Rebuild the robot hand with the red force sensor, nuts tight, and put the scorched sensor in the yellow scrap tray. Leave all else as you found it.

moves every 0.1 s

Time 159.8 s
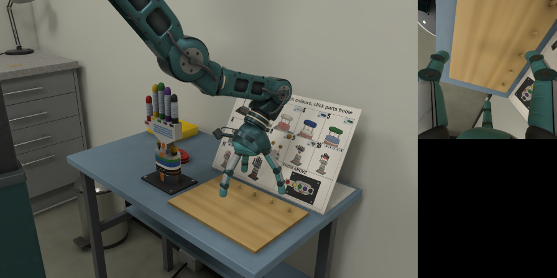C522 R525618473500600500582500557148t500416653i573542653m427542653e486534455

hold
R495504504505501501500t500506500i495497500m505497500
R489510509512501502500t500512500i490494500m510494500
R480516516521503503500t500511500i490494500m510494500
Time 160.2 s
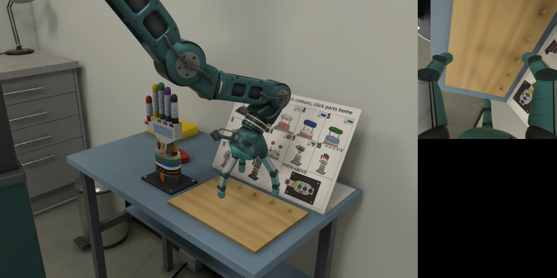C522 R522621476498599511583495556134t500425653i565538653m435538653e484536453

R474520523530504504500t500509500i491495500m509495500
R472518527536506503500t500506500i491495500m509495500
R475512528538508501500t500505500i491495500m509495500
R480503527537511498500t500505500i491495500m509495500
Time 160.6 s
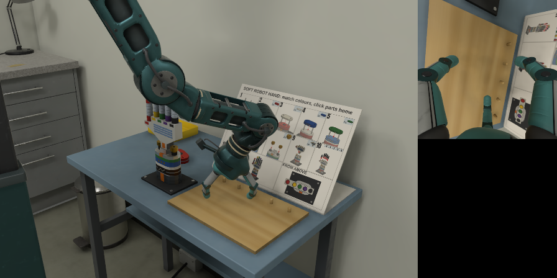C522 R511626488498582557588474540112t500433653i555532653m445532653e475543444

R486495523535514495500t500507500i491495500m509495500
R493488517533516492500t500508500i497498500m503498500
R498483512531517491500t500508500i496498500m504498500
R502480505527519490500i500500499m500500499
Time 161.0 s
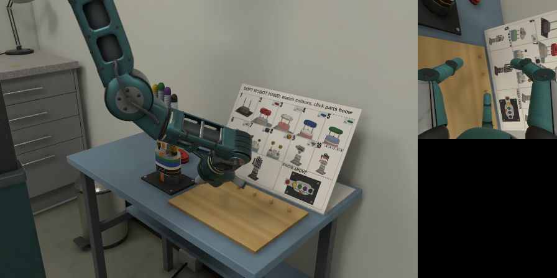C522 R509621496518553583590457508098t500441653i549528653m451528653e461548436

R505479499524520490500t500509500i481489498m519489498
R507478493521520490500t500498500i498499500m502499500
R508478489518521490500t500501499
R508480484515521490500t500500499
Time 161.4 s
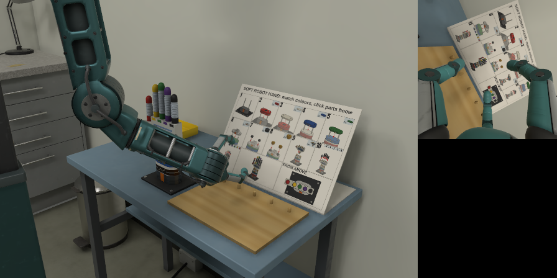C522 R513610493551519584578448464088t500445652i544526653m456526653e447550432

R507482480513521491500t500502500
R507483476511521492500
R506484474509521492500
R504485473508520493500
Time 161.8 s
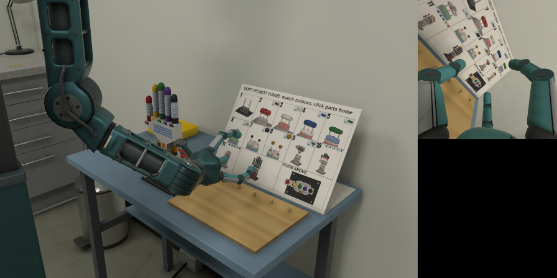C522 R517603482575501566557447437090t500446653i546527653m454527653e435550431

R502487471507520494500
R501489471506519494500
R501491472505518494500
R501493477504515495500
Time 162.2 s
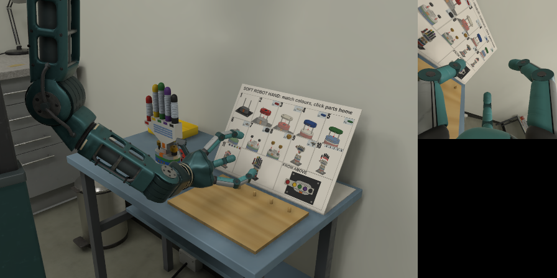C522 R518598471588490547536449422090t500446653i546527653m454527653e426549432

R500495484503510497500
R500497491502505498500
hold
R500500500500501499500
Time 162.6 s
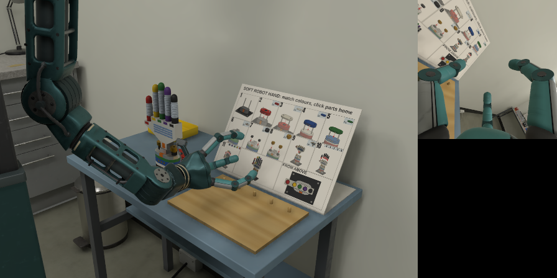C522 R518597466591486538527451417090t500446653i546527653m454527653e424549432

hold
hold
hold
B500500499
B500500494
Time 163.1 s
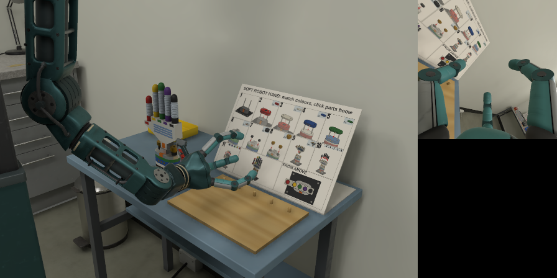C522 R518597466592486538526450417090t500446653i546527653m454527653e424549432

B500500485
B500500473
R501500499 B500500462
B500500452
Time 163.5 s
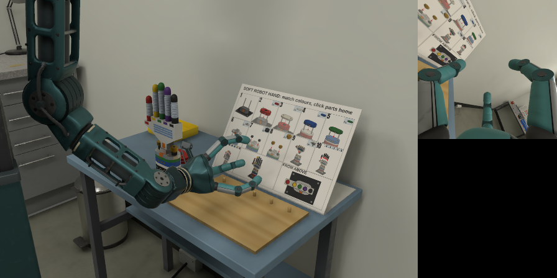C522 R521597460594486531521450416090t500446653i546527653m454527653e425549432

B500500443
R500500499 B500500436
B500500429
B500500424
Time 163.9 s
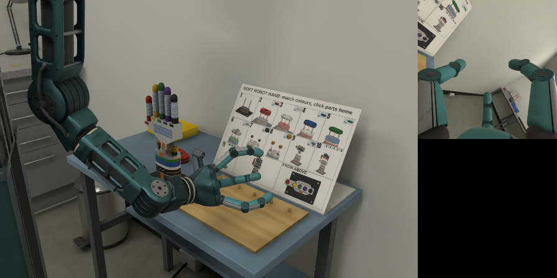C522 R527597439598486512503450413090t500446653i546527653m454527653e428549432

B500500419
B500500417
B500500416
B500500417
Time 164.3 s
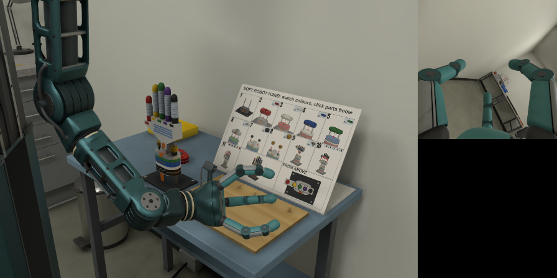C522 R529597414598486488482450415090t500446653i546527653m454527653e430549431

B500500418
B500500421
B500500425
B500500432
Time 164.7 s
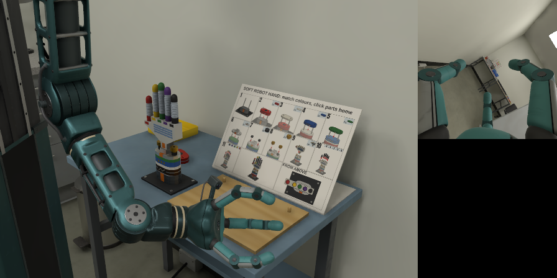C522 R525597391593486466464450421090t500446653i546527653m454527653e433549430

B500500439
B500500448
B500500456
B500500466
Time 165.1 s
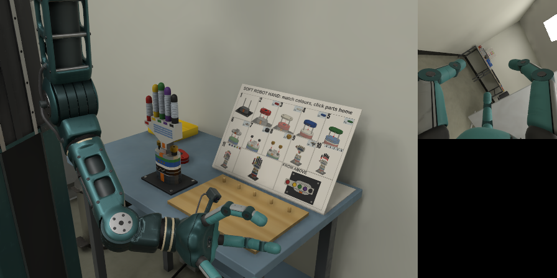C522 R520597377587486453453450427090t500446653i546527653m454527653e434549428

R500500501 B500500477
B500500489
R501500501 B495500497
B483500500
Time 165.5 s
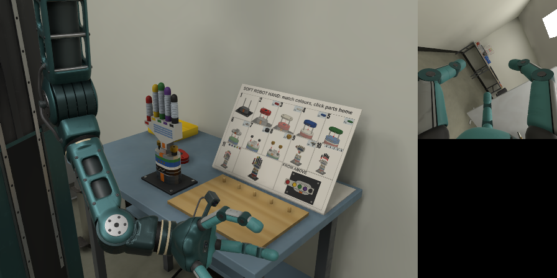C522 R518597374586486450451450429090t500446653i546527653m454527653e434549428

B467500501
B454500500
B445500500
B442500500
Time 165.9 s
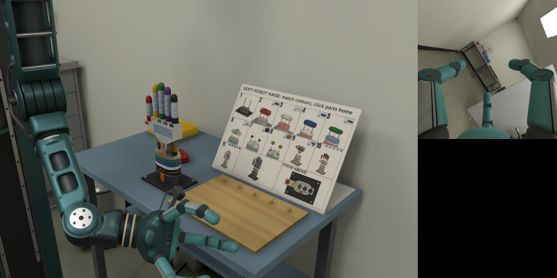C522 R499597381586486450451450429090t500446653i546527653m454527653e418549433

B447500500
B456500500
B471500500
B487500500
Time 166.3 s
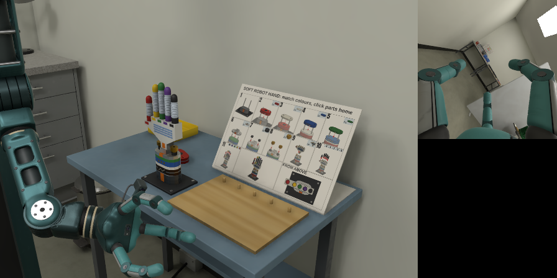C522 R483597386586485451450450429090t500446653i546527653m454527653e400549439

B498500504
B501500511
B500500520
R499499501 B500500528
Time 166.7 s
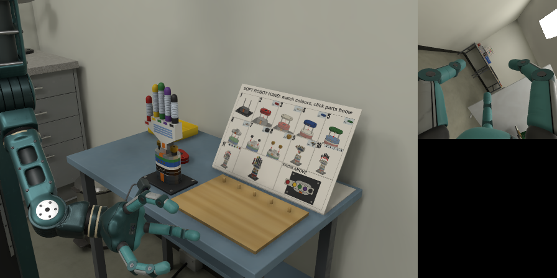C522 R486597389588486454453450427090t500446653i546527653m454527653e399549439

B500500536
B500500544
B500500551
R502501500 B500500557
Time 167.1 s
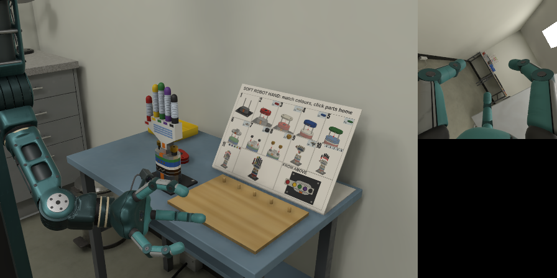C522 R490597402593486466463450421090t500446653i546527653m454527653e398549441

B500500563
B500500568
B500500574
R499500501 B500500578
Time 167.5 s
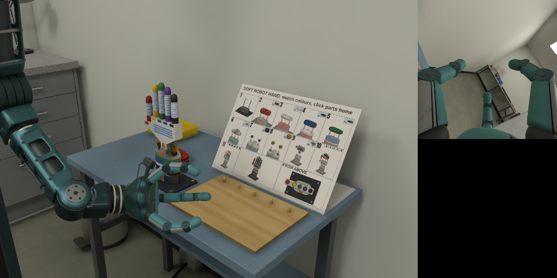C522 R494597423598486485480450416090t500446653i546527653m454527653e396549442

B500500581
B500500583
B500500586
B500500588
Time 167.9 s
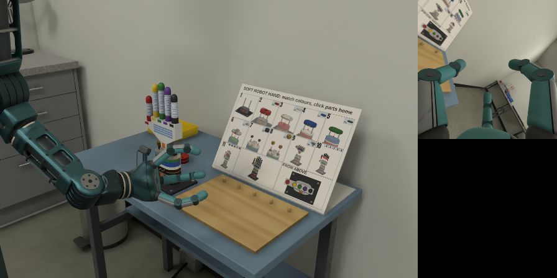C522 R493597448599486509501450413090t500446653i546527653m454527653e393549443

B500500589
B500500587
B500500586
B500500584
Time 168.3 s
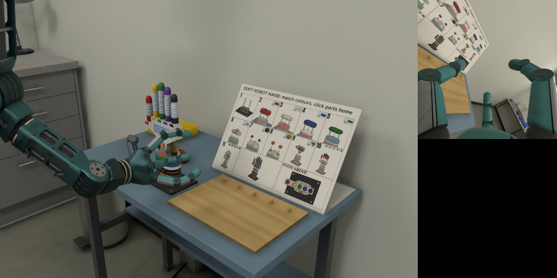C522 R485597473593486533522450416090t500446653i546527653m454527653e390549443

B500500581
B500500578
B500500573
B500500568
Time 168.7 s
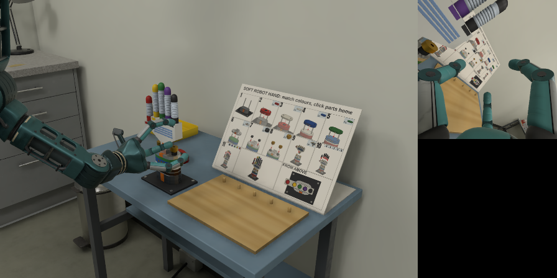C522 R475597491585486550538450422090t500446653i546527653m454527653e387549443

B500500563
B500500556
B500500549
B500500542
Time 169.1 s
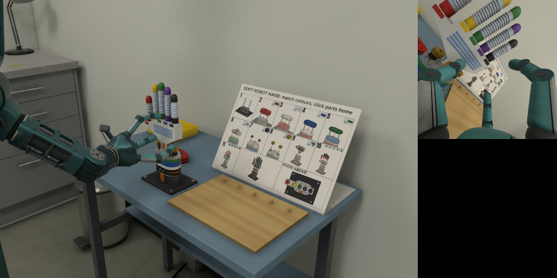C522 R463597505575486565552450430090t500446653i546527653m454527653e385549442

B500500535
R501500500 B500500527
B500500519
R501500499 B500500511
